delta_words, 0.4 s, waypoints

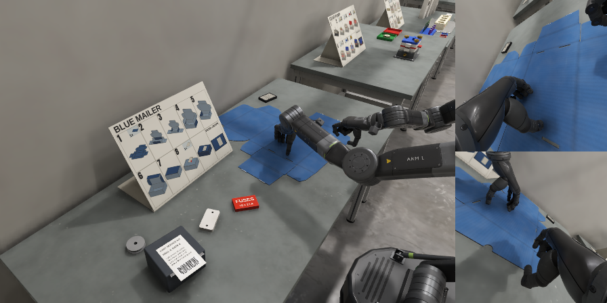R 466 725 1054, -19 97 17, -71 -26 66, 25, tips 16 18 107, 17 72 107, 6 43 74, -10 41 66, -21 39 60. L 246 752 1048, 0 100 0, -5 0 -100, 66, tips 15 -7 125, 21 -87 125, 4 -88 125, -12 -88 122, -27 -88 110. Base. Camera 1550, 0 60 80, 100 -1 0

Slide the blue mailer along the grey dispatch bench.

R down 10 near 1 close 3t501504498i500500501m500500501r500499500l500500500 L right 1 down 8 near 2 tipnear 1 open 2t500500499i500499499m499495501r500501500l500498500 B500500500
